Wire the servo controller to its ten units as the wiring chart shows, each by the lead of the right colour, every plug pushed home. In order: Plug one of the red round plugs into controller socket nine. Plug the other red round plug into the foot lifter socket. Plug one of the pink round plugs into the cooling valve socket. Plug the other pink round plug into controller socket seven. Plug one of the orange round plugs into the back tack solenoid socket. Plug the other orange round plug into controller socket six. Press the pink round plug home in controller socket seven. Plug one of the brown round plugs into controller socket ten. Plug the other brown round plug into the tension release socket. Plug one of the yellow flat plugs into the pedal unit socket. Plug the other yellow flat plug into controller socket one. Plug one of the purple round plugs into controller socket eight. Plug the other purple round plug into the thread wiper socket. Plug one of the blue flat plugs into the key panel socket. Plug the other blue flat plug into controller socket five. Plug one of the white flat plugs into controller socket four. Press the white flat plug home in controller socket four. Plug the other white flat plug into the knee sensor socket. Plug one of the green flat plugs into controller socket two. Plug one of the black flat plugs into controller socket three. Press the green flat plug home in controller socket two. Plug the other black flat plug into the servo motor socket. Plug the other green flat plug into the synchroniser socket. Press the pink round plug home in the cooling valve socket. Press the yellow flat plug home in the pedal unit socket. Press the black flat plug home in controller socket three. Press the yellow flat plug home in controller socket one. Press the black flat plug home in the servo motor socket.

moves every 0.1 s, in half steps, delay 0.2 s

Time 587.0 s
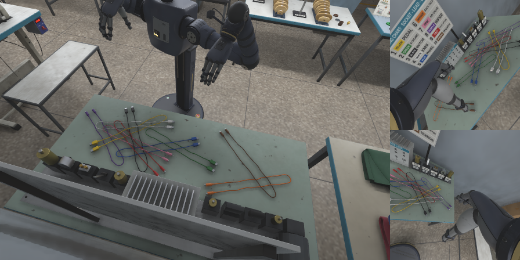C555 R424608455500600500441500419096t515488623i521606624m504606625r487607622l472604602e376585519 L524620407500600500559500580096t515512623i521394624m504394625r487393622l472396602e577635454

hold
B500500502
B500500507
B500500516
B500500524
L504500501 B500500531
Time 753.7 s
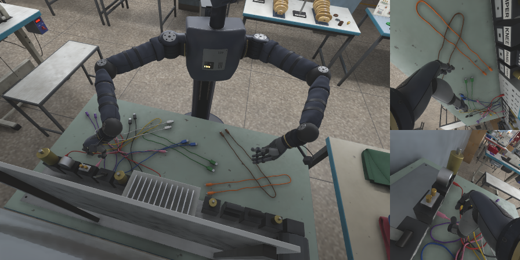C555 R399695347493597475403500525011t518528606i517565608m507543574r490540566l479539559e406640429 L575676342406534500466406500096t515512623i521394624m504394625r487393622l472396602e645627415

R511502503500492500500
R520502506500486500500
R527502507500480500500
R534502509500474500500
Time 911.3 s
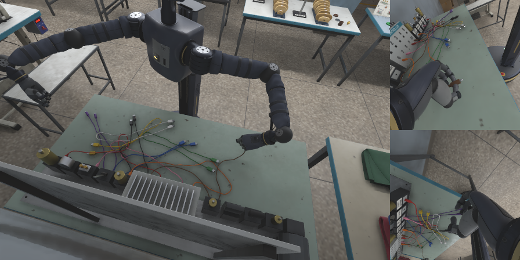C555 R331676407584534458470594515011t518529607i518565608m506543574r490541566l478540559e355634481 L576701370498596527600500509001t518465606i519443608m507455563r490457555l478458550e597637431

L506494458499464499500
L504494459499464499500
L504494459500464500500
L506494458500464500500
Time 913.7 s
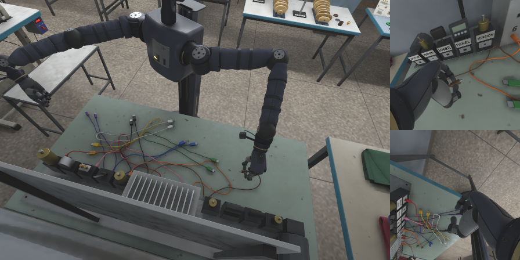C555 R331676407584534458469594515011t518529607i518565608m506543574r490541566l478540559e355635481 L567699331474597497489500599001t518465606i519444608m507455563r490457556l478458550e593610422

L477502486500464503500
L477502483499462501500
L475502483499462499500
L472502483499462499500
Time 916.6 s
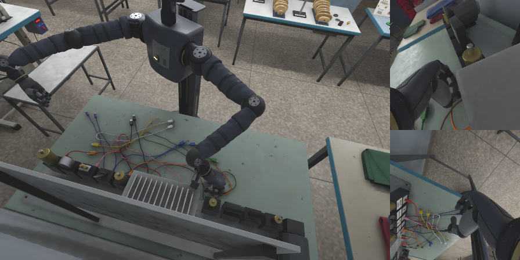C555 R331676407584534458470594515011t518529607i518565608m506543574r490541566l478540559e355635481 L532708309495597476402500520001t518465606i519444607m507455563r490457556l478458550e566635376

L500498492500504500500
hold
hold
L500498500
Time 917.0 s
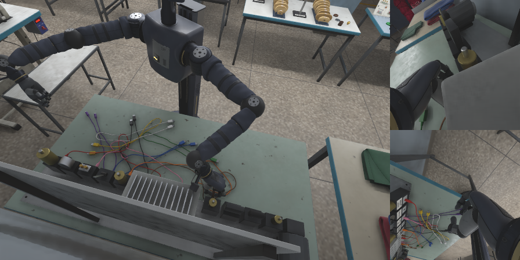C555 R331676407584534458470594515011t518529607i518565608m506543574r490541566l478540559e355635481 L532707308495597477403500523001t518465606i519444607m507455563r490457556l478458550e566635376

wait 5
L497498500
L496498499
hold
L500500497501502499500
L500500497
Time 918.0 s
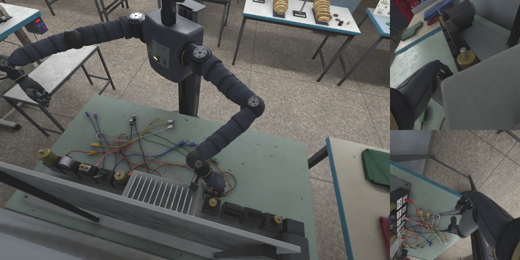C555 R331676407584534458470594515011t518529607i518565608m506543574r490541566l478540559e355635481 L531707308495597477403500523001t518465606i519444607m507455563r490457556l478458550e566635375

L497500497500500500500
L497500497
hold
L500500497
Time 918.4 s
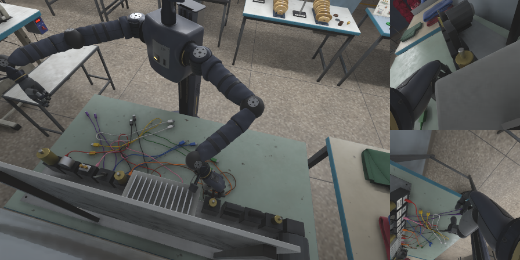C555 R331676407584534458469594515011t518529607i518565608m506543574r490541566l478540559e355635481 L531707307495597478403500523001t518465606i519444607m507455563r490457556l478458550e565636375

L499500496
L499500496
L499500496t501491495i502509495
L500500500t502488494i503512493
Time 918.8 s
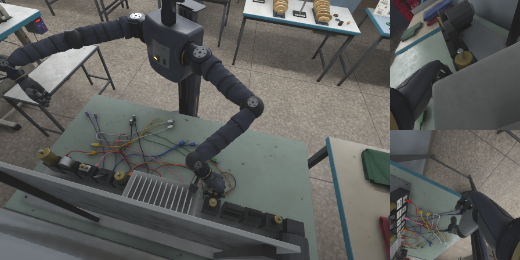C555 R331676407584534458469594515011t518529607i518565608m506543574r490541566l478540559e355635481 L531707307495597477403500523001t518465606i519444607m507455563r490457556l478458550e565636375

hold
Lt502487494i503513493
hold
hold
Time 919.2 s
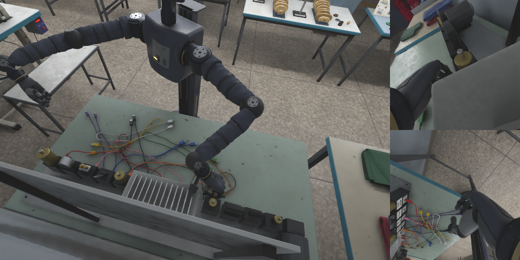C555 R331676407584534458470594515011t518529607i518565608m506543574r490541566l478540559e355635481 L531707306495597477403500523001t518465606i519444607m507455563r490457556l478458550e565636375

hold
L500500497t501491496i502509495m500500499r500499499
L499500493t501492496
L496500490t501491496
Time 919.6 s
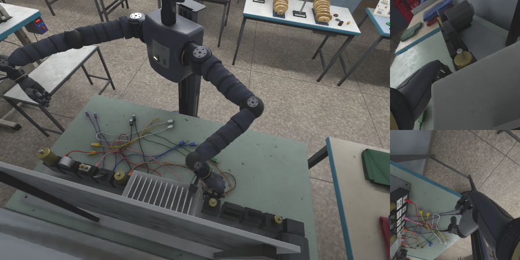C555 R331676407584534458470594515011t518529607i518565608m506543574r490541566l478540559e355635481 L531707307495597477403500523001t518465606i518444608m507455563r490457556l478458550e565636375

L496500490t502489494i502511493m500500501
L496500490t502487493i502513492
L494500489t503485492i503515491
L496500487t503483491i503516489
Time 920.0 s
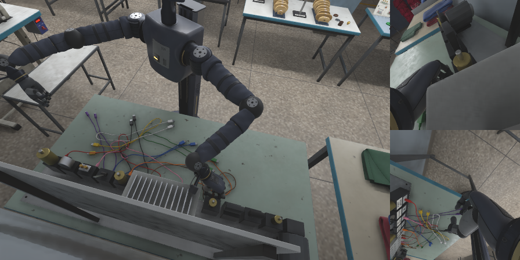C555 R331676407584534458469594515011t518529607i518565608m506543574r490541566l478540559e355635481 L531707306495597478403500523001t517465606i519444608m507455562r490456555l478458550e564636374

L494500489t504482490i503518488
L494500489
L496500487
Lt505482490
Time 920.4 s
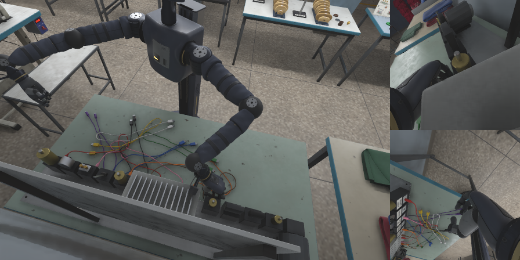C555 R331676407584534458469594515011t518529607i518565608m506543574r490541566l478540559e355635481 L531707305495597478403501523000t515465606i519444608m507455563r490456555l478458550e564636374

L494500489
L494500489
L494500489
L494500489
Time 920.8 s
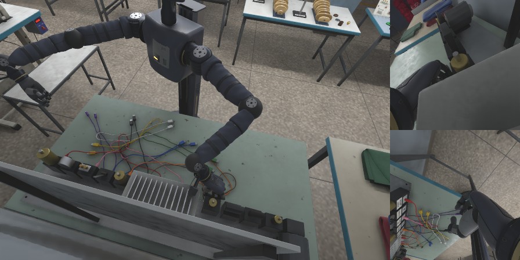C555 R331676407584534458469594515011t518529607i518565608m506543574r490541566l478540559e355635481 L531707304495597478403501523000t515465606i519444608m507455563r490456555l478458550e563636374

L494500489
hold
L494500486
hold
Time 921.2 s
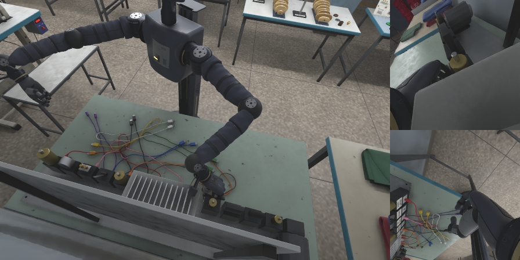C555 R331675407584534458469594515011t518529607i518565608m506543574r490541566l478540559e355635481 L531707304495597478403501523000t515465606i519444608m507455563r490456555l478458550e563636373

hold
Lt507482490
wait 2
L496500490
L497500494
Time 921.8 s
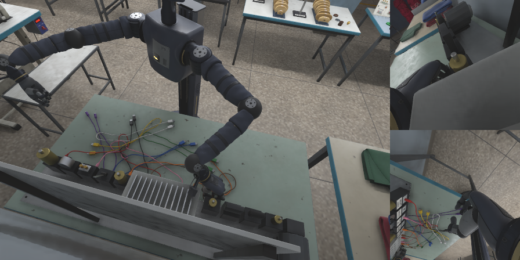C555 R331675407584534458469594515011t518529607i518565608m506543574r490541566l478540559e355635481 L531707304495597478403501523000t515465606i519444608m507455563r490456555l478458550e563636373

L499500499
L500500503
L500500506
L501500507
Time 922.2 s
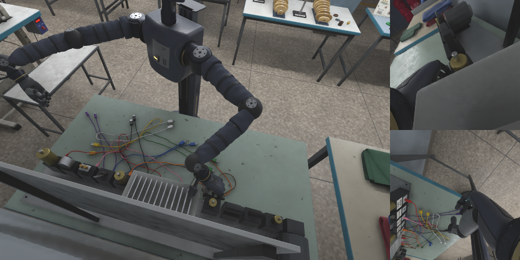C555 R331676407584534458470594515011t518529607i518565608m506543574r490541566l478540559e355635481 L530707304495597477403500523000t517465606i519444608m507455563r490456555l478458550e564636374

L501500507t503485492i503514490m500500499
L501498507t502489495i502511493
L504498507t502487494i502513492
Lt502485492i503514490
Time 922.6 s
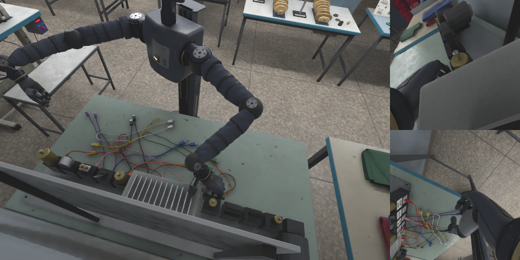C555 R331676407584534458470594515011t518529607i518565608m506543574r490541566l478540559e355635481 L530707305495597477403500523001t519465606i519444608m507455562r490456555l478458550e564636374

L501500504t502483491i502517488
Lt502481489i503518486m500500501
Li504517487
L501498504
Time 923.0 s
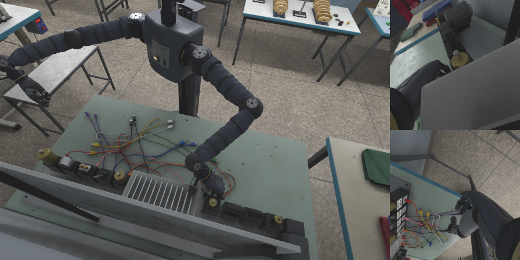C555 R331676407584534458470594515011t518529607i518565608m506543574r490541566l478540559e355635481 L530707305495597477403500523000t519465606i519444608m507455562r490456555l478458550e564636374

Li504517488
hold
hold
L501498501500500500500
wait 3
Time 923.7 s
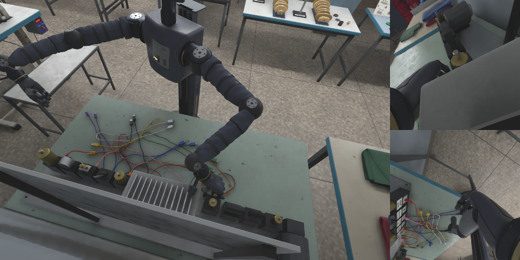C555 R331676407584534458470594515011t518529607i518565608m506543574r490541566l478540559e355635481 L530707305495597478403500524000t519465606i519444608m507455563r490456555l478458550e564636374

L500500500
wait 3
L501498501t501486493i503514491
L503498503t500495498i501505498
Lt500501500i500499500
L501500504t500502500i499498500
Lt500503499i499497499
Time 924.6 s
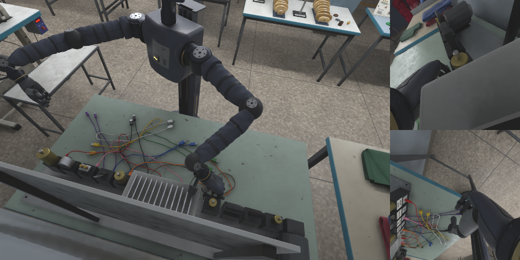C555 R331676407584534458470594515011t518529607i518565608m506543574r490541566l478540559e355635481 L530707305495597478403500523002t519466606i519444609m507455563r490456555l478458550e564636374

L501500501t500504499i500496499
Lt499508501i499491500m500501505r500502504l501502502
Lt498505501i499493500m500502507r500504505l501502505
Lt498502500m500502508r500501504
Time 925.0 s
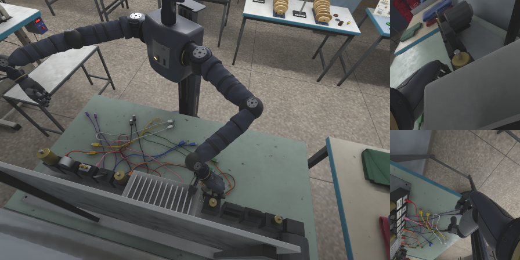C555 R331676407584534458470594515011t518529607i518565608m506543574r490541566l478540559e355635481 L531707306495597478403500523008t519470606i518439608m507455563r490456555l478458550e564636374

Lm500500506r500500502l500501506
Lr500500502
Lm500499502l500500504
Lr500500502
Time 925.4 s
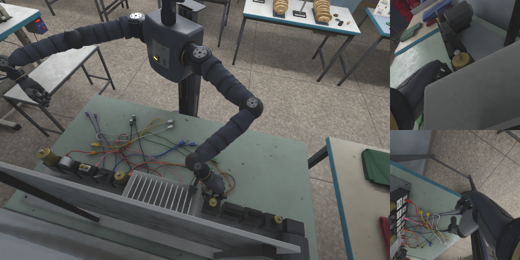C555 R331676407584534458470594515011t518529607i518565608m506543574r490541566l478540559e355635481 L531707305495597478403500523014t517474606i517433608m507457572r490459561l478461557e564636374

L501496501r500500502
L501492501r500500502
L501486501r500500502
L500482503r500500502
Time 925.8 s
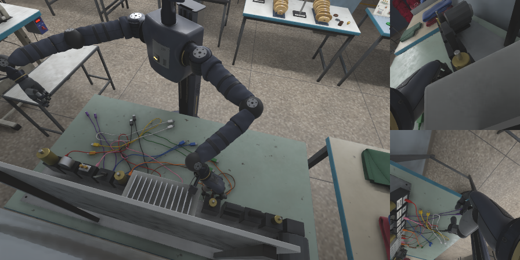C555 R331676407584534458470594515011t518529607i518565608m506543574r490541566l478540559e355635481 L531707306495597478403500523014t517473606i517433608m507456574r490459563l478461560e565636375

L500476506
L501474507r500501501
L504472513
L506472523
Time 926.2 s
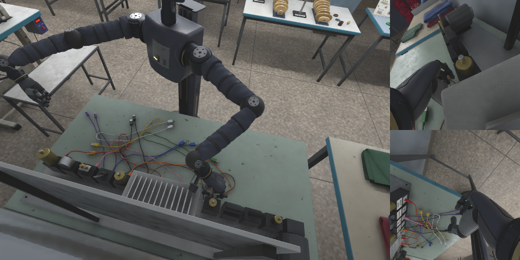C555 R331676407584534458470594515011t518529607i518565608m506543574r490541566l478540559e355635481 L531702306495597477403500523014t517473606i517433608m507456574r490459566l478461560e566635376

L507474530
L508480531
L506490520
hold
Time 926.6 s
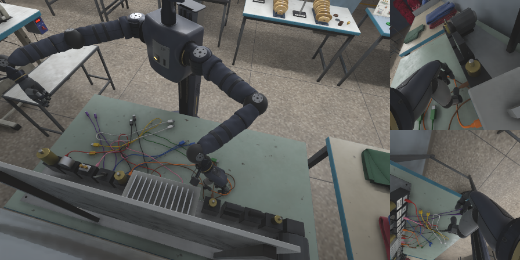C555 R331676407584534458470594515011t518529607i518565608m506543574r490541566l478540559e355635481 L532697311495597477403500523014t517473606i517433608m507456574r490460566l478461560e570633379

hold
hold
L489496508500502500500
L479490518500506500500
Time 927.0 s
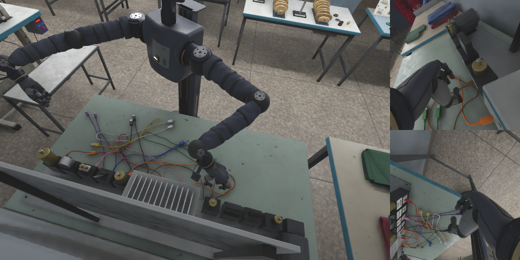C555 R331676407584534458470594515011t518529607i518565608m506543574r490541566l478540559e355635481 L533696313495597477403500523014t517473606i517433608m507456574r490460566l478461560e571633380

L464484527500510500500
L453480532499512501500
L440476542499516501500
L433472549499520501500
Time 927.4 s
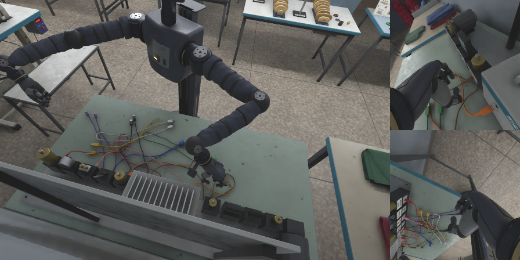C555 R331676407584534458470594515011t518529607i518565608m506543574r490541566l478540559e355635481 L527694317494597478404500528014t517473606i517433608m507456574r490460566l478461560e571633379

L429470551499520501500
L430474549499520501500
L426478545500522500500
L421484542500522500500
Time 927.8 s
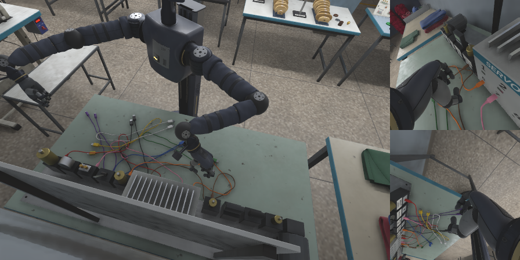C555 R331676407584534458470594515011t518529607i518565608m506543574r490541566l478540559e355635481 L513688327490597477409500541014t517473606i517433608m507456574r490460566l478461560e568633377

L415492536500524500500e455502466
L412498531501524501500e445500464
L414500526501524501500
L414504526500526500500
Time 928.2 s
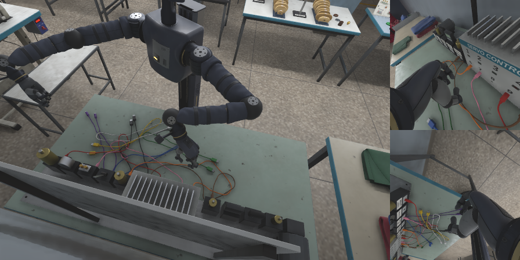C555 R331676407584534458469594515011t518529607i518565608m506543574r490541566l478540559e355635481 L495685336486597479417500556014t517473606i517433608m507456574r490460566l478461560e558634370

L412504525500526500500
L411504524500526500500
L412502522500524500500
L412502522501524501500e434502478
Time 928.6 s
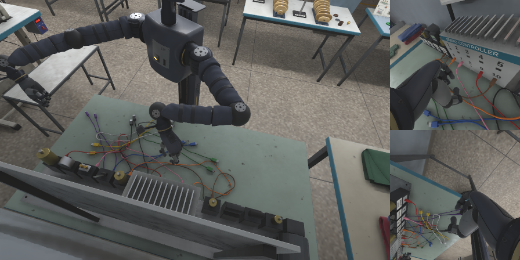C555 R331676407584534458469594515011t518529607i518565608m506543574r490541566l478540559e355635481 L476685341482597482429500571014t517473606i517433608m507456574r490460566l478461560e544636363

L411500524501526501500
L411498524499526501500
L412500525499526501500
L414506526500524500500
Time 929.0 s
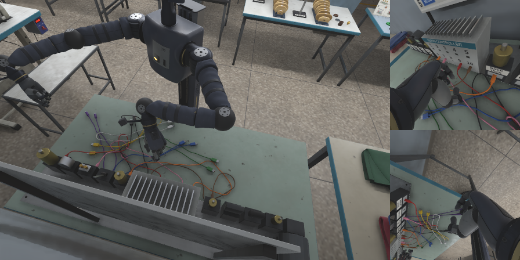C555 R331676407584534458469594515011t518529607i518565608m506543574r490541566l478540559e355635481 L457686346479597486444500583014t517473606i517433608m507456574r490460566l478461560e529637359

L414510529500524500500e431504495
L414516529501524501500e432504500
L414518529500524503500e435506502
L418520531499524501500
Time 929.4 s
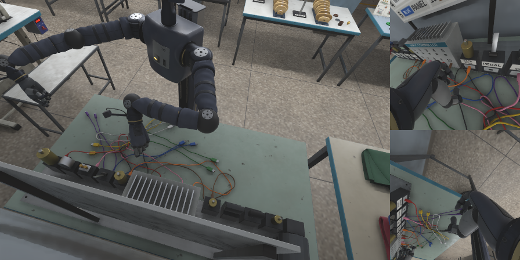C555 R331676407584534458469594515011t518529607i518565608m506543574r490541566l478540559e355635481 L438687352477597490459500591014t517473606i517433608m507456574r490460566l478461560e514638358

L419520532500524500500
L418520533500522500500
L418520533500522500500e435508514
L419520535499524501500e438506517
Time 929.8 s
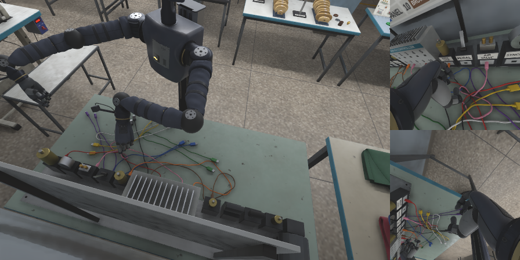C555 R331676407584534458470594515011t518529607i518565608m506543574r490541566l478540559e355635481 L420692359476597494476500597014t517473606i517433608m507456574r490460566l478461560e499641360

L416520535500524503500e440508519
L416524535501524501500e439512524
L421536531500522500500e443516525
L428544524499522501500
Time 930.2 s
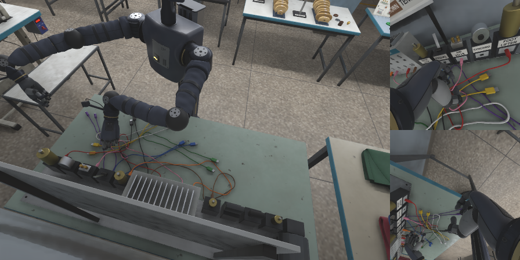C555 R331676407584534458469594515011t518529607i518565608m506543574r490541566l478540559e355634481 L402696366475597499493499600014t517473606i517433608m507456574r490460566l478461560e486643364

L446550517499520501500
L466548511501516501500
L482540507501510501500
L489528503499506501500
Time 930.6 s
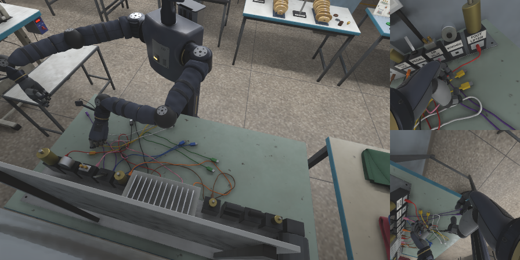C555 R330676407584534458470594515011t518529607i518565608m506543574r490541566l478540559e355635481 L388706371475597502509500600014t517473606i517433608m507456574r490460566l478461560e477648369

L496516501
hold
hold
hold
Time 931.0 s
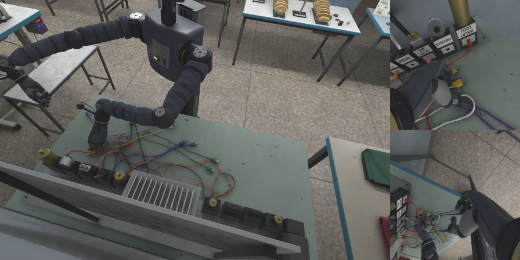C555 R331676407584534458470594515011t518529607i518565608m506543574r490541566l478540559e355635481 L386711372475597503513500599014t517473606i517433608m507456574r490460566l478461560e477650370

hold
hold
L500502500
L500504500
L500506500
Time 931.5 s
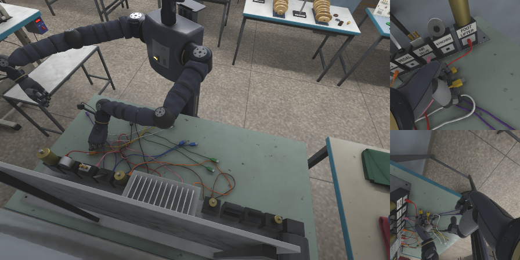C555 R331676407584534458470594515011t518529607i518565608m506543574r490541566l478540559e355635481 L386711372475597503512500599014t517473606i517433608m507456574r490460566l478461560e477650370

L500506500
L500504500
L500504500501500501500
L500504500
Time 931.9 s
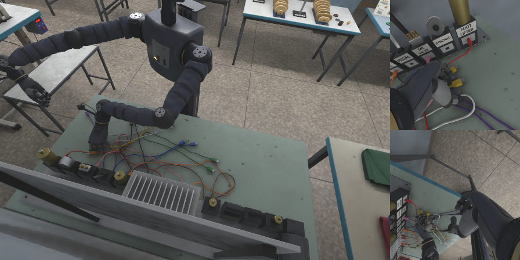C555 R331676407584534458470594515011t518529607i518565608m506543574r490541566l478540559e355635481 L386712372475597503512500599014t517473606i517433608m507456574r490460566l478461560e477651370

L501504499
L500504500
L500506500
hold
